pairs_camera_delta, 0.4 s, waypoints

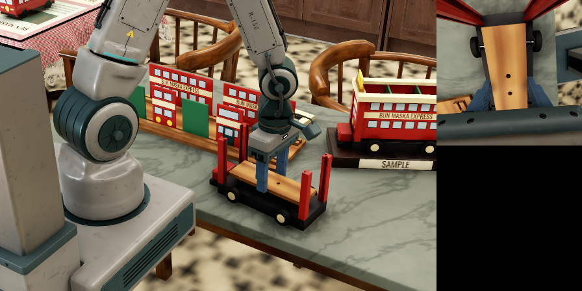R 108 67 1281, -1 86 51, -62 40 -68, 57. Base. Camera 774, 1 -86 -52

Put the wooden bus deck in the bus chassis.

position x=+0 y=+4 z=+2 rotation rx=+0.1 ry=+0.0 rz=-0.1 grip=-10 | base forward=+0 left=+0 turn_left=+0.0
